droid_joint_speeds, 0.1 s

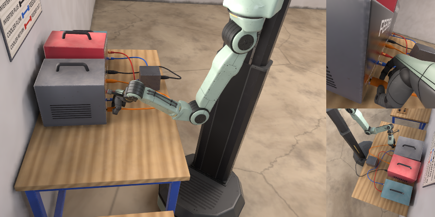R joints 44 11 112 -40 -102 87, 356 -450 855, 24 -28 -93, -76 -65 0, 5, tips 20 39 129, 25 73 132, 8 54 76, -13 52 68. Torso joints 586. Base. Camera 1158 297 1725, -69 -39 -61, -55 83 8

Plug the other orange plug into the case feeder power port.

[0.02, 0.03, -0.04, 0.01, 0.01, -0.01, 1.00, 0.000, 0.000, 0.000, 0.000, 0.000, 0.000, 0.000, 0.000, 0.000, 0.000, 0.000, 0.000, 0.000, 0.000, 0.000, 0.00]
